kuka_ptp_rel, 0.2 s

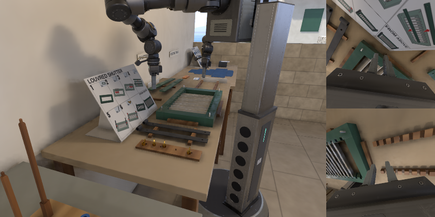R joints 80 37 -118 104 -47 1 -56, 417 -198 116, -17 30 -94, 46 -82 -34, 27. L joints 85 64 -123 134 -63 -26 32, 302 380 159, 0 0 -100, 84 -54 0, 15. Torso joints 942. Base. Camera -545 1032 446, 71 -60 -37, -65 -76 0

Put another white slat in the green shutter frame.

R: PTP_REL {A1 2.35, A2 1.96, A3 -0.90, A4 -4.18, A5 -2.17, A6 2.45, A7 -4.68}
L: PTP_REL {A1 -0.01, A2 0.04, A3 0.01, A4 -0.07, A5 0.04, A6 0.05, A7 -0.11}
